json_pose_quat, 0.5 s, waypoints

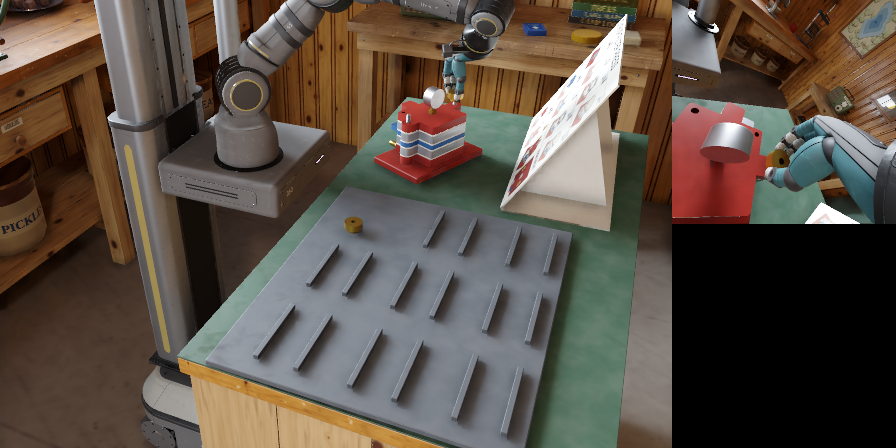R 457 171 133, 0 0 -100, -58 82 0, 23, tips 13 21 104, 18 56 105, 3 57 105. Base. Camera 728 -1112 657, -32 77 -55, 92 38 -1
{"arm": {"position": [0.457, 0.171, 0.133], "rotation": [0.001, 0.303, -0.953, 0.000], "gripper": 0.023, "thumb": [0.013, 0.021, 0.104], "index": [0.018, 0.056, 0.105], "middle": [0.003, 0.057, 0.105]}, "base": [0.000, 0.000, 0.000]}

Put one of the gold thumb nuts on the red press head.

{"arm": {"position": [0.458, 0.170, 0.129], "gripper": 0.008, "thumb": [0.014, 0.040, 0.098], "index": [0.017, 0.046, 0.101], "middle": [0.004, 0.049, 0.102]}}
